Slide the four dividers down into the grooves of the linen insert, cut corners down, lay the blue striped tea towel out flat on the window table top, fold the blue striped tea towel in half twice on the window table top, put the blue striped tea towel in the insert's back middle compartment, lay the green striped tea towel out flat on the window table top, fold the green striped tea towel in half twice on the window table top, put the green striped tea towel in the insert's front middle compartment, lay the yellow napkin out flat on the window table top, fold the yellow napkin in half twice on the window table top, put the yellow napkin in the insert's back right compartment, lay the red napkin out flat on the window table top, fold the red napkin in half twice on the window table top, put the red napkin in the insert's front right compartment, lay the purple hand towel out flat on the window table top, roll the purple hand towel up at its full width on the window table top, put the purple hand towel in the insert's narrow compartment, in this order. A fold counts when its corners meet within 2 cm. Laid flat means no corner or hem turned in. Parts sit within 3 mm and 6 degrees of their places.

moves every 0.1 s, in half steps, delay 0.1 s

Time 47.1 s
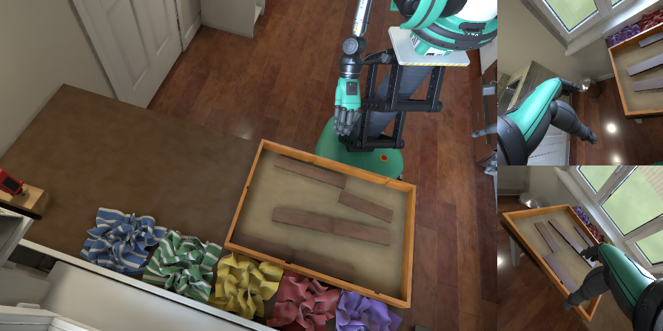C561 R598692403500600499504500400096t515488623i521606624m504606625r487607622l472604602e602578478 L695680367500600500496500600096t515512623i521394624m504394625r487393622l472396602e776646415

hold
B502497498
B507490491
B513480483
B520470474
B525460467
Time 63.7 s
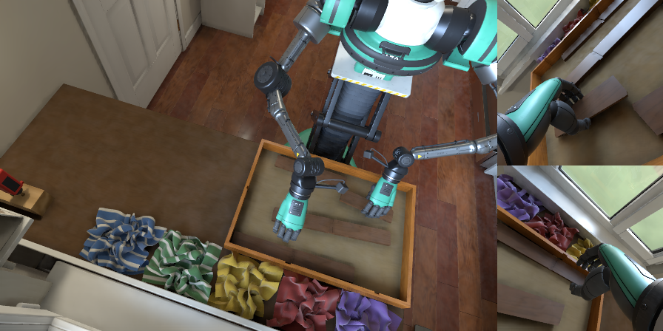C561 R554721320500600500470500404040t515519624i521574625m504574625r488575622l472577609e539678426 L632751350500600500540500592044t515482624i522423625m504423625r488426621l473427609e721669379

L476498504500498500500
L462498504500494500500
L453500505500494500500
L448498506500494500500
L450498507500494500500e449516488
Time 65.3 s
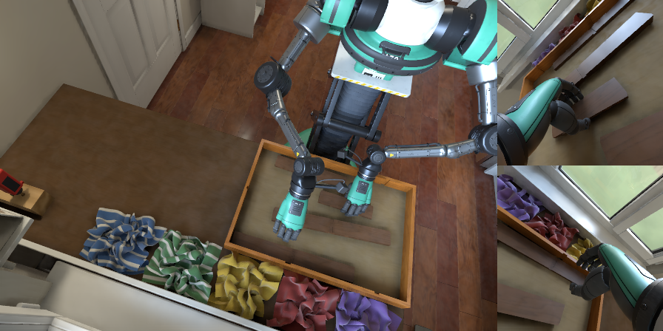C561 R554721320500600500470500404040t515519624i521574625m504574625r488575622l472577609e539678426 L613753352500600499532501595043t514482624i521424625m504423625r488426621l473427609e703678376

Lm500506499r500502500
hold
Lt502485497i500507499m500504499
Lt500496500i500502500m500501500r500499500
Lt500501500i500499500m500499500r500498500l500499500
Lt500501500i500498500m500498500r500497500l500498500
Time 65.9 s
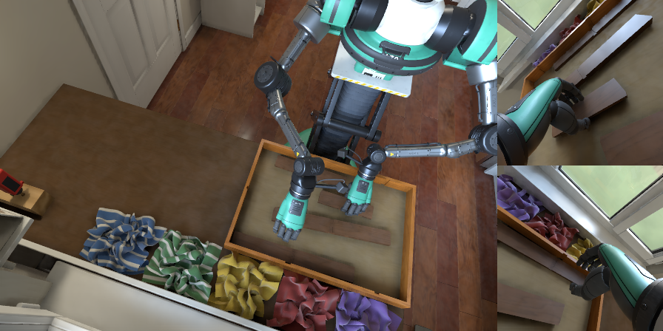C561 R554721320500600500470500404040t515519624i521574625m504574625r488575622l472577609e539678426 L613752352500600499532501595041t514482624i521427625m504425625r488428621l473427609e703678376

Lt500501500i500497500m500497500r500497500l500497500
Lt500502499i500495500m500496500r500496500l500497500
Lt501507500i500489501m500493501r500492500l500491500
Lt501512500i500481501m500488501r500488500l500485500
Li500479500r500489500l500487499
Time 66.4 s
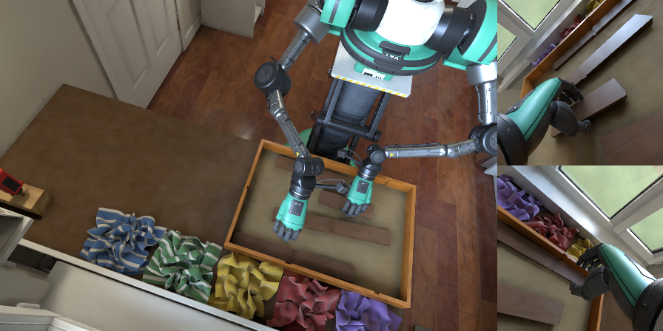C561 R554721320500600500470500404040t515519624i521574625m504574625r488575622l472577609e539678426 L613752352500600499532501595054t514488624i521421625m504417625r488420621l472419610e703678376

Lt501506500i500491499m500496499
Li500501500
hold
hold
hold
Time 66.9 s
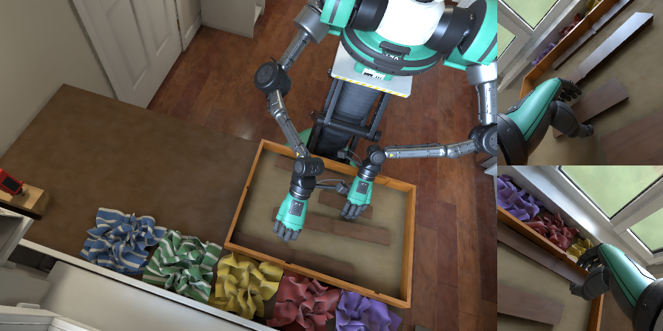C561 R554721320500600500470500404040t515519624i521574625m504574625r488575622l472577609e539678426 L613753352500600499532501595070t515496624i521410625m504411625r488411621l473410609e703678376

R501514496 L500492500
R505530491 L501484502
R508548486 L502472501
R511560482 L502462499
R510572478 L504450495502506501500
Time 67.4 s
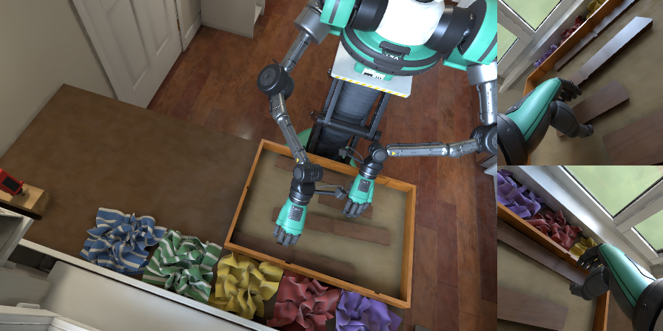C561 R556730317500600500470500404040t515519624i521574625m504574625r488575622l472577609e543680424 L613748352500600499532501595070t515496624i521410625m504411625r488411621l473410609e704676375

R508574479498498501500 L507444491502514501500
R506552487 L507444490500522500500e529460487
R502526492 L508450488500528500500
R499508496 L508456486500532500500
R501506498 L510460486500532500500
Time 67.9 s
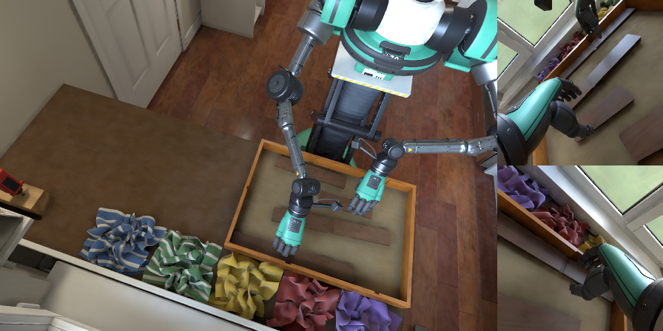C561 R557742313499600499471499404040t515519624i521574625m504574625r488575622l472577609e549681421 L615734349500600500550500586070t515496624i521410625m504411625r488411621l473410609e712667373

R501506498 L511462484500532500500
R502508499 L509462484500532500500
R501506498 L509464484502534501500
R500506500 L508464486502534501500
R498504499 L508462486500532500500
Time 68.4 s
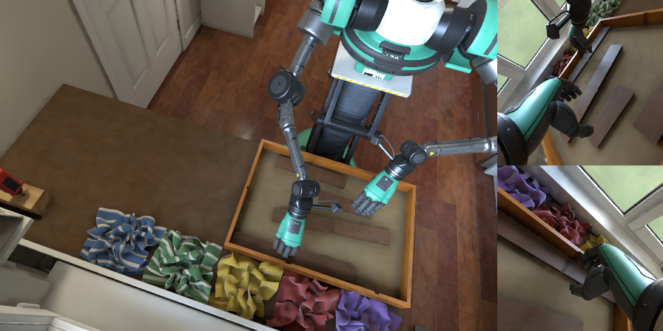C561 R557743313499600499471499404040t515519624i521574625m504574625r488575622l472577609e550681420 L617726346500600500572500570070t515496624i521410625m504411625r488411621l473410609e718660372

R500506500 L508462488500530500500
R500504500 L508464488500532500500
R500504500 L508466486500532500500
R501504498 L509464484500532500500
R501506498 L509464484502532501500e507468496
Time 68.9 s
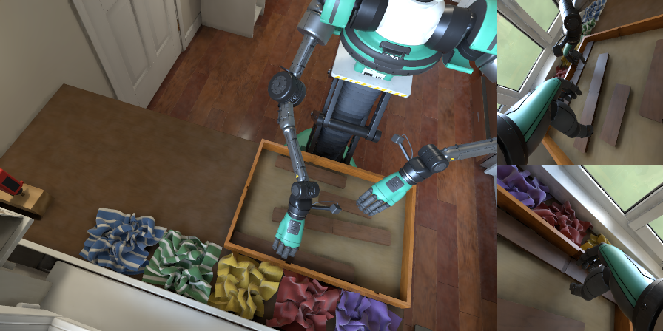C561 R557745313499600499471499404040t515519624i521574625m504574625r488575622l472577609e551681420 L619717342500600500588500547070t515496624i521410625m504411625r488411621l473410609e722652372

R500506500 L509464484502532501500
R500506500 L508464486500532500500
R500504500 L508462486500532500500
R500504500 L510464486500532500500
R500506500 L510464486500532500500
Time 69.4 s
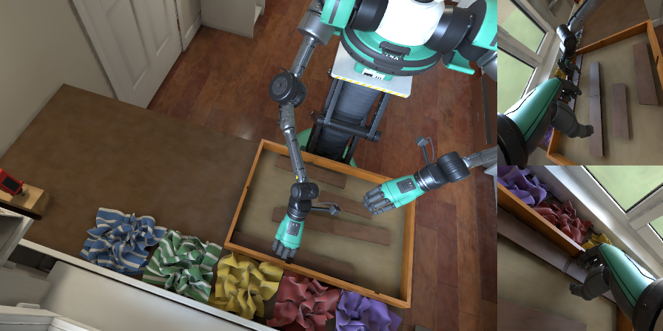C561 R557746313499600499471499404040t515519624i521574625m504574625r488575622l472577609e552682420 L621707339500600500598500520070t515496624i521410625m504411625r488411621l473410609e723646372

R500506500 L509462484500534500500
R500506500 L509462484500534500500
R500506500 L509464484501532498500
R502504501 L508464486501532498500
R500504500 L508464486500532500500
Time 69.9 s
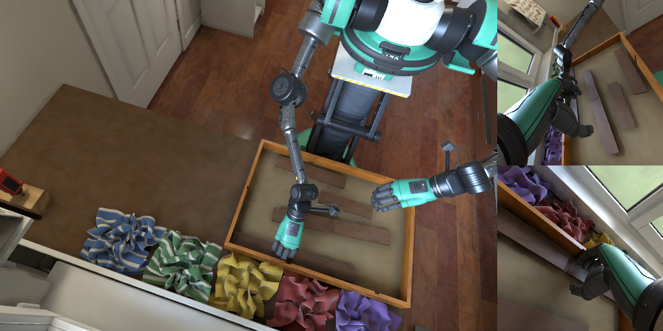C561 R557748313499600499471499404040t515519624i521574625m504574625r488575622l472577609e552682419 L624698334500600500600500490070t515496624i521410625m504411625r488411621l473410609e721645370

R500504500 L507470490500528500500
L507476491500522500500
R500500500 L504482493500516500500
R500502500 L502488494500512500500
L501494498
